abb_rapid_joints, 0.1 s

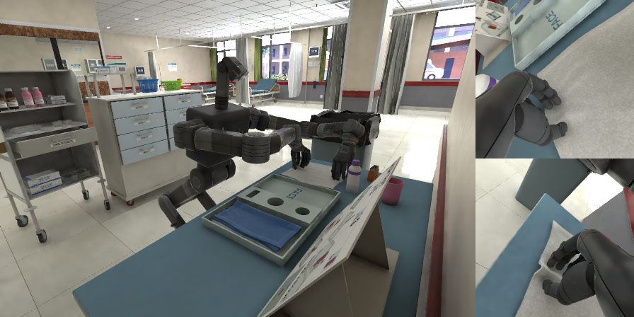R joints 99 -2 -93 96 82 -50 11, 348 220 17, 0 1 -100, 1 100 1, 22, tips 15 29 124, 21 64 127, 4 68 125, -12 57 122, -27 57 109. L joints 78 44 -57 79 103 -85 -60, 548 216 17, 0 -1 -100, 0 100 -1, 28, tips 15 -28 125, 22 -70 126, 4 -71 125, -13 -51 122, -28 -56 110. Torso joints 180. Base. Camera 834 -821 465, -60 72 -34, 77 63 -3
T_ROB_R: MoveAbsJ [98.9,-2.4,-92.6,95.9,82.0,-50.4,11.3], vmax, fine, tool0;
T_ROB_R: g_MoveTo 21.8;
T_ROB_R: Set_thumb [14.9,28.9,124.3];
T_ROB_R: Set_index [21.0,63.9,126.5];
T_ROB_R: Set_middle [4.0,67.6,125.3];
T_ROB_R: Set_ring [-12.2,57.1,121.7];
T_ROB_R: Set_little [-27.4,57.4,109.0];
T_ROB_L: MoveAbsJ [77.6,44.3,-56.6,78.6,103.5,-85.0,-60.3], vmax, fine, tool0;
T_ROB_L: g_MoveTo 28.1;
T_ROB_L: Set_thumb [14.7,-27.6,124.8];
T_ROB_L: Set_index [21.6,-70.1,125.8];
T_ROB_L: Set_middle [3.9,-71.4,125.0];
T_ROB_L: Set_ring [-12.6,-50.9,121.9];
T_ROB_L: Set_little [-27.8,-55.9,109.6];
Set_torso [179.6];
Set_base [0.0,0.0,0.0];

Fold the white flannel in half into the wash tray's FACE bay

T_ROB_R: MoveAbsJ [99.0,-2.4,-92.7,95.9,82.1,-50.7,11.3], vmax, fine, tool0;
T_ROB_R: g_MoveTo 0.0;
T_ROB_R: Set_thumb [18.9,65.9,108.3];
T_ROB_R: Set_index [20.1,39.9,117.5];
T_ROB_R: Set_middle [4.0,55.6,121.3];
T_ROB_R: Set_ring [-12.2,57.4,121.7];
T_ROB_R: Set_little [-27.9,59.3,109.0];
T_ROB_L: MoveAbsJ [77.6,44.4,-56.8,78.5,103.2,-85.1,-60.4], vmax, fine, tool0;
T_ROB_L: g_MoveTo 11.4;
T_ROB_L: Set_thumb [14.7,-34.6,124.8];
T_ROB_L: Set_index [20.6,-68.1,125.8];
T_ROB_L: Set_middle [3.8,-70.9,124.8];
T_ROB_L: Set_ring [-12.6,-46.8,121.2];
T_ROB_L: Set_little [-27.8,-49.9,109.6];
Set_base [-0.1,0.1,0.0];
